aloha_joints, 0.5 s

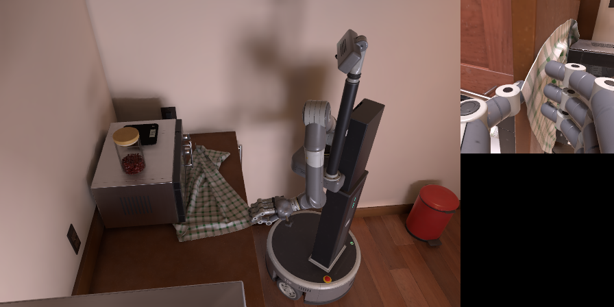R joints -99 41 13 134 -140 89 144, 112 516 930, 66 66 -35, 24 25 94, 15, tips 0 -20 176, 30 18 178, 0 18 178, -30 17 178. Torso joints 754. Camera -479 1373 2166, 50 -58 -64, -77 -64 -1
[-1.720, 0.708, 0.234, 2.346, -2.444, 1.562, 2.517, 0.10, 0.000, -0.020, 0.176, 0.030, 0.018, 0.178, 0.000, 0.018, 0.178, -0.030, 0.017, 0.178, 0.754]

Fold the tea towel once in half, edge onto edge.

[-1.723, 0.709, 0.236, 2.346, -2.442, 1.564, 2.516, 0.00, 0.000, -0.012, 0.176, 0.030, 0.008, 0.178, 0.000, 0.009, 0.178, -0.030, 0.006, 0.178, 0.754]
